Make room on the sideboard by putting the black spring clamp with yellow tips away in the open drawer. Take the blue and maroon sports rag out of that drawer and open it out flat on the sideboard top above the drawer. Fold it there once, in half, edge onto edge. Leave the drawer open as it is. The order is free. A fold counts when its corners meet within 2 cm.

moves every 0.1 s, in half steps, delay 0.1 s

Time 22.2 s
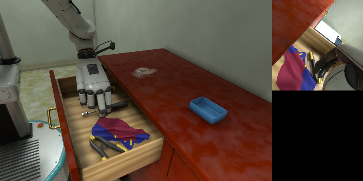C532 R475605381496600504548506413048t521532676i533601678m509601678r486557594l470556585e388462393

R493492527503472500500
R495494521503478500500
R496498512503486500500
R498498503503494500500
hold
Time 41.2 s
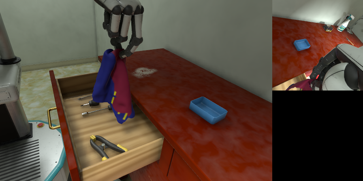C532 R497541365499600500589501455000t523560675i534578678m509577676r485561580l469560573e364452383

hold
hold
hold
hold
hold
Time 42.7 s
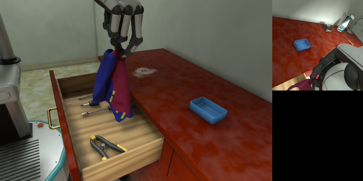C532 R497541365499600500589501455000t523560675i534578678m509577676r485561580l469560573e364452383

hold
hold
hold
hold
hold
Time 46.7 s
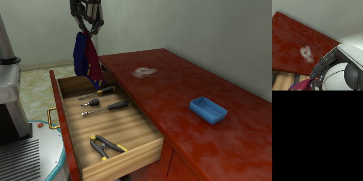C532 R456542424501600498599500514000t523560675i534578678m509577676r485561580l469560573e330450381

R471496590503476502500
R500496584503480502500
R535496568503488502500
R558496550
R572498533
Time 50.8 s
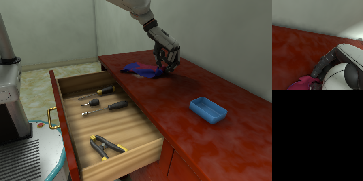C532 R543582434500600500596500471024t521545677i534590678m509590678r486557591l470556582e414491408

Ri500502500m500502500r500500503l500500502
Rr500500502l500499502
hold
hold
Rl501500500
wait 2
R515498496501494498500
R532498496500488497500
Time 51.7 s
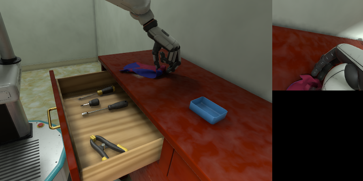C532 R543582434500600500596500471030t521541677i534592678m509592678r486557594l470555585e414492408

R541500495498486496500
R540500497499486494500
R541498495502486494500
R541496495502486494500
R541496495499486494500
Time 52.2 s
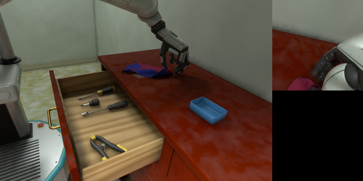C532 R554583433503600499599497484030t521541677i534592678m509592678r486557594l470555585e421502406

R538492496499488494500
R521472495501492496500
R502450494501498498500
R482432494502502501500
R463434493501506506500t500501500i500499500
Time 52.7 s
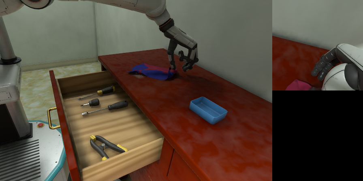C532 R561577432505600499600495492030t521541677i534592678m509592678r486557594l470555585e423507405

R441440489501508508500t501505499i500497499m500498499r500500499l500500499
R422450488503508510500t500503500i500497500m500498500r500500501l501500500
R407456484502508511500t500503499i500498499r500500499l501500500
R401460482501508513500t501506498i499496499m500497499r500501497l500501497
R404462482501510513500t500499500i500499500m501500500r500501500l499500500
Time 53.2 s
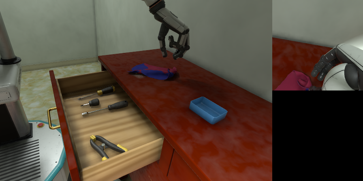C532 R541561429498600501599502484023t521545676i534588678m509590678r486557593l470555584e407480402

R407462482501510513500t500503500i500498500m500498500r500500499l500500499
R406462483501508513500t500497502i500501501m500499501r500499502l501499502
R406462483502508514500m499500500l501500501
R406464483502508514500t500502499i500498499m500498499r500500501
R412468485501508513500t500503500i500498500m500498500
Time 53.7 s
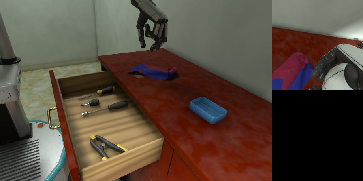C532 R518552425491599504597510477021t522545677i533587678m509588678r486557593l470555584e392466398

R428474490499506512500t500504499i500499500m500499500
R449480492500504510500t500507498i500497499m500498499r500500497l500500498
R474490496500502507500t500501500i500499500m500498500r500500501l500500501
Rt500501500i500499500m500499500r500500501l501500500
Rt500506498i499497499m500497499r500501497l500501498
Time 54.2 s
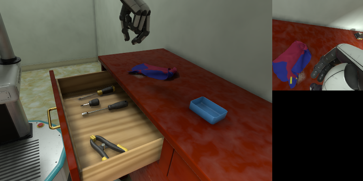C532 R501546422484599505594517472013t522551676i533584677m509585677r486557593l470555584e380459396

Rt500498501i500500501m500500501r499500500l500500501
R497500500499502502500t500501500i500499500m500499500r499500500l500499500
R502508504498510499500t501505499i500497499m500497499r500500498l500500498
R509516511497518498500t500497501i500501500m500500501r501500501l500500501
R515524516495524496500m500501501
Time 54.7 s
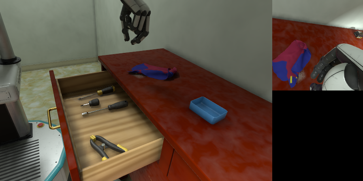C532 R502548423484599505593517467005t522555675i533581677m509582677r486557591l469556582e382460397

R520528520495530494500r500500503l501500502
R519532519495534494500m500501500
R519534519494534495500
R520534520492534494500
R521536523492534494500
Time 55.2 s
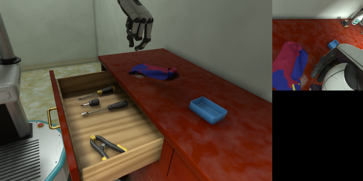C532 R508556428490599504579511440015t521549677i533584678m509584678r486557594l470556585e391467405

R519534521493534492500
R518532523495534494500
R518532523494534495500
R518534523494532495500
R519532521494532495500
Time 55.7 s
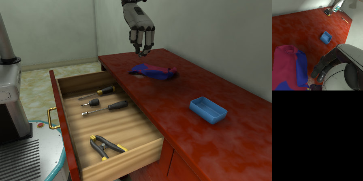C532 R514565434496600500556502417015t521549677i533584678m509584678r486557594l470556585e403481415

R521532523494534495500
R521536523494534495500
R517540520494530495500
R508548513497520498500
R501556506498508499500
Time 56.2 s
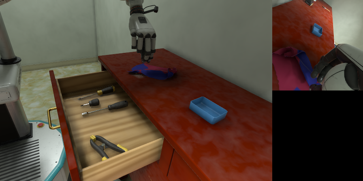C532 R520575440501600495528495404015t521549677i533584678m509584678r486557594l470556585e414504425

R498550499
R498534496t500497500i500503500m500503500
R499516492503500500500t500492500i500508500m500508500
R495506489504500501500t500497500i500502500m500502500
R497506488t500492500i500505500m500505500
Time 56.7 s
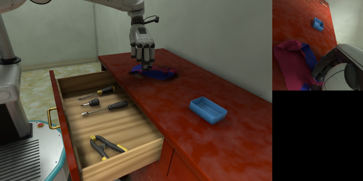C532 R520584440501600495526495404020t521547676i533588678m509588678r486557594l470556585e415506425

R495506489502500501500i500502500
R494506488502500501500t499488500i500508500m500510500
R494506488t499492500i500503500m500506500
R494504488t498488500i500507500m500511500
R493504490t498490501i500503500m500508501
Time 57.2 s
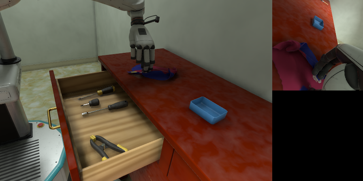C532 R519585437501600498526498403038t523536676i533595678m509596677r486557594l470556585e414502422

R493504490502500501500t498485501i500508500m500513501
R493504490t498488501i500505500
R493506490t498484500i500509500m500514500
R491506491t498490500i500504500m500509501
R493504490t499486499i500508500m500513500
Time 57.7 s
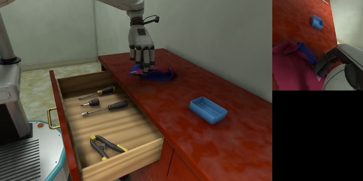C532 R518585435501600499526499403065t521523676i533606678m509611677r486557594l470556585e413499421

R494504491t499488500i500505500m500510501
R494504491t500485499i500510500m500515500
R493504490t500482499i500512500m500518500
R493504490t501477498i500516500m500523499
R493504490t501476498i500517500m500513500
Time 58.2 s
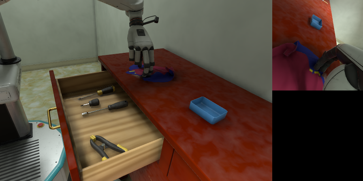C532 R518585433500600499526499403094t521507675i533617678m509627677r486557594l470556585e413497420

R494502491t501478497i500520499m500511500
R494502491502500501500t500495500i500513499m500499501
Rt500497501i500512499m500503501
Rt500500501i500504500m500504501
Rt500500501i500500501
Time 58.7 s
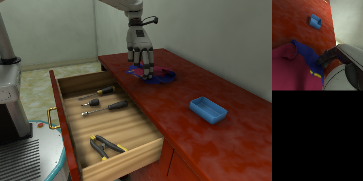C532 R517585431500600499526499403137t521484675i533644677m509641677r486557594l470556585e412495419

R498498499t500505502m499503501
R501478498502498501500t500512504i500493502m499494501r500500498l500500499
R501454498502496501500t500523505i500488502m500486500r500500496l500500496
R498436496503486502500t501533505i499483502m500480499r500500496l501500496
R491436491505476504500t501529503i499485501m500484499r500500496l501501496
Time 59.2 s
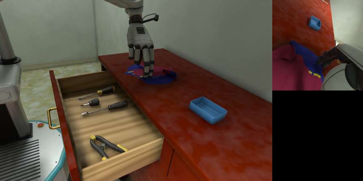C532 R517581431500600499527499404121t521495678i533636679m509637678r486557592l470556583e411494418

R487444491505470504500t500487497i501506498m500501500r500500503l500500503
R487456491505468504500t499481495i501506497m500501500
R489464492505468504500t499484495i501500498m500496500
R491464491506468505500t500501498i500491499m500488500
R491464491506468505500t500508499i500488500m500488500
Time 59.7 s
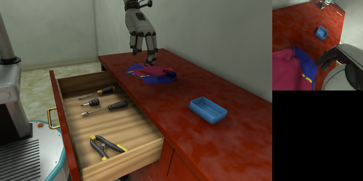C532 R514566429495600503555505417104t521501677i534628678m509623678r486557593l470556584e401477411

R491464489505468504500t500512500i500488500m500488500
R488466489505468504500t500512500i500487500m500488500
R490466490508468503500t500512500i500488500m500488500
R491466489508468503500t500511500i500488500m500488500
R491466489506468505500t500511500i500488500m500488500
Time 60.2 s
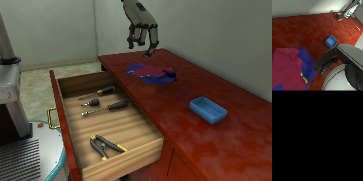C532 R512557427489599506578512438067t522517677i534608678m509603678r486557593l470556584e393468404

R491466491505468504500t500511500i500488500m500488500
R491468491505470504500t500511500i500488500m500488500
R490474493505478504500t500511500i500488500m500495500
R493480492504484501500t500511500i500490500m500495500
R495490496503492500500t500511500i500495500
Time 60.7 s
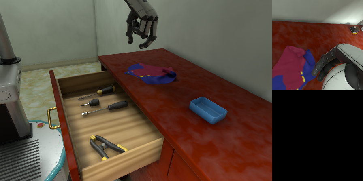C532 R510550425484599506590517461033t522534677i534589678m509587678r486557593l470556584e389464399

Rt500512500i500497500
Rt500508498i499495499m500495498r500500499l501500499
R498498499t501518494i498489497m500490496r500501496l501500497
R503500500500498500500t499503500i500499500m500498500r500500501l500500501
R514514505500494497500t499498502
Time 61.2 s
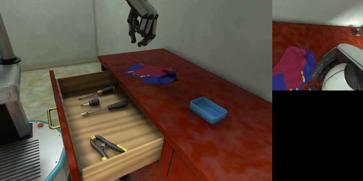C532 R509549425484598506591517463003t522554673i532578676m509578675r486557591l470556582e389464399

R527534510499490492500t499494503
R543552516498486486500t501500500i500499500m500499500r499500500l501500500
R553560519496482482500t501508498i499495499m500496499r500500496l501500496
R558568522494482481500t500502500i500499500m501500500r500500499l501500500
R558570522497482480500t499499501i501502501m500503501r500500501l500500501
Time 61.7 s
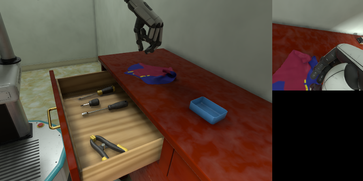C532 R521561428493600502597508475004t522554675i533579677m509579677r486557592l470556583e397470402

R555572520497482480500
R547568517499484482500t500498501
R528562513499490487500
R509554504500496493500
R500542500
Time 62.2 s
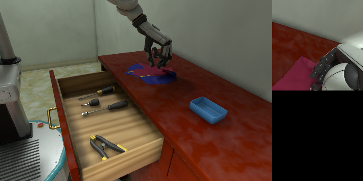C532 R533580433504600499599496488011t521550677i534582678m509582678r486557594l470556585e405478404

R498530499t500498500i500502500m500502500
R503514500t500493500i500508500m500507500
R504510501500500503500t500498500i500502500m500502500
R506508502t501493500i500506500m500505500
R506508502500500503500i500502500m500502500
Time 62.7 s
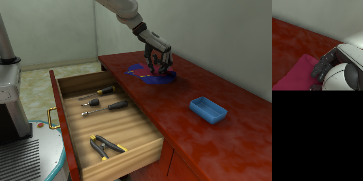C532 R534584433504600499599496488018t520547677i534586678m509587678r486557594l470556585e407480405

R508508503500500503500t502489500i500508500m500507500
R508506503t503493500i500502500m500502500
R506506502t504489500i500506500m500506500
R506504502t504492501i500502500m500503500
R508504503500502500500t504488501i500508500m500508500
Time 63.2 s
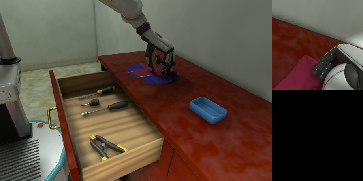C532 R537585434502600499599498489036t521537676i534594678m509594678r486557594l470556585e409483405

R506506505t503492501i500504500m500504500
R505506504502500501500t503488500i500508500m500508500
R505504504t502492500i500503500m500503500
R506504502t502488500i500508500m500508500
R506504502t501493501i500505500m500504500
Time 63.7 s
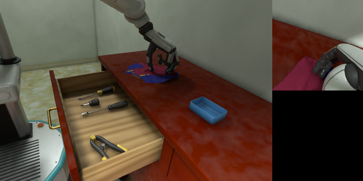C532 R539585435501600500599499488055t523525676i534602678m509602678r486557594l470556585e411485405

R506504502t501489500i500511499m500510500
R506504502t500493500i500506499m500504500
R506504502t500490500i500508500m500508500
R506504502t500486499i500510500m500512500
R506504505t501481499i500514501m500520500
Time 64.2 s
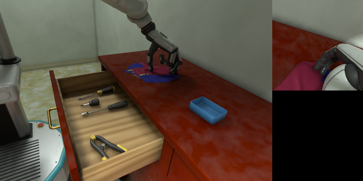C532 R541585435501600500599499488079t522513676i534614678m509613678r486557594l470556585e413488406

R506504505500500500500t501477498i500516500m500524499
R506502502t501477498i500517500m500528498
R504502501t500497500i500505499m500515499
R503502500t499506502i500504500m500511499
R500500500t499504502i500507500m500510500
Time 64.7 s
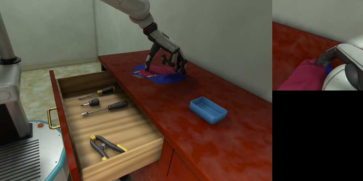C532 R544585436501600500599499488129t523489675i534634678m509644676r486557594l470556585e414490406

Rt499495500i500515499m500511500
Rt499491499m500503501
Rt499491498m500497502
Rt500495498m500495501
Rm500495501
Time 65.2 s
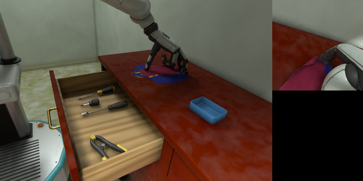C532 R544585436501600500599499488137t521482674i534649677m509653677r486557594l470556585e414490406

Rt500502501
Rm500496501
hold
hold
R498498499m500497501
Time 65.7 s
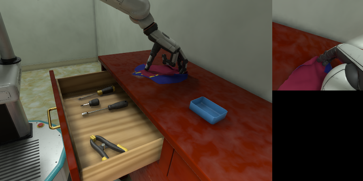C532 R544585436501600500599499488137t521483675i534649677m509649678r486557594l470556585e414490406

R497478498t500502500
R492452494500500503500t500504501i500493501m500496500
R475428487499500504500t500508502i500487502m500493500
R455420477500500507500t500513502i500485501m500489500
R439426468502500511500t500512501i500488500m500488500
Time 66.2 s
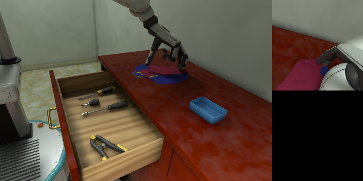C532 R540575434499600500599501488130t521489676i534639678m509642678r486557594l470556585e409482404

R433436463501500513500i500490500m500489500
R430440461502500514500i500489500m500489500
R428438460502500514500i500489500m500488500
R431440459502500514500t500502498i500489500m500488500
R434446464501500513500t500508499i500489500m500488500
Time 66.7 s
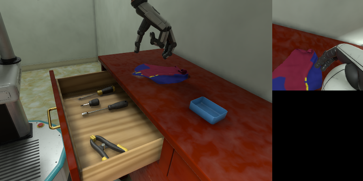C532 R522558424490599502599510488100t521500677i534620678m509623678r486557594l470556585e394467397

R447456471501500513500t500510500i500488500m500488500
R461470479500500510500t500511500i500488500m500488500
R478484489t500512500i500488500m500487500
Rt500511500i500494500m500494500
Rt500511500i500496500m500494500
